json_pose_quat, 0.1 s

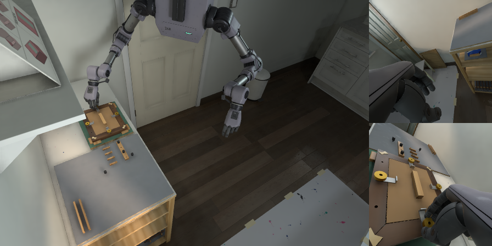R 376 -443 63, 3 1 -100, 98 18 3, 16, tips 15 29 124, 22 60 126, 5 61 125, -12 43 56, -28 40 51. L 402 401 202, 1 -1 -100, -100 1 -1, 34, tips 15 -23 124, 23 -71 125, 5 -71 125, -11 -40 66, -27 -38 60. Base. Camera 1276 364 1142, -66 -15 -73, -30 95 8
{"right": {"position": [0.376, -0.443, 0.063], "rotation": [0.006, 0.639, 0.769, 0.014], "gripper": 0.016, "thumb": [0.015, 0.029, 0.124], "index": [0.022, 0.060, 0.126], "middle": [0.005, 0.061, 0.125], "ring": [-0.012, 0.043, 0.056], "little": [-0.028, 0.040, 0.051]}, "left": {"position": [0.402, 0.401, 0.202], "rotation": [0.001, 0.705, -0.709, 0.005], "gripper": 0.034, "thumb": [0.015, -0.023, 0.124], "index": [0.023, -0.071, 0.125], "middle": [0.005, -0.071, 0.125], "ring": [-0.011, -0.040, 0.066], "little": [-0.027, -0.038, 0.060]}, "base": [0.000, 0.000, 0.000]}

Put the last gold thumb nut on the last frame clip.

{"right": {"position": [0.375, -0.443, 0.062], "rotation": [0.011, 0.780, 0.625, 0.010], "gripper": 0.002, "thumb": [0.015, 0.038, 0.122], "index": [0.022, 0.053, 0.124], "middle": [0.005, 0.053, 0.122], "little": [-0.027, 0.039, 0.051]}, "left": {"middle": [0.005, -0.071, 0.124], "little": [-0.027, -0.038, 0.059]}}
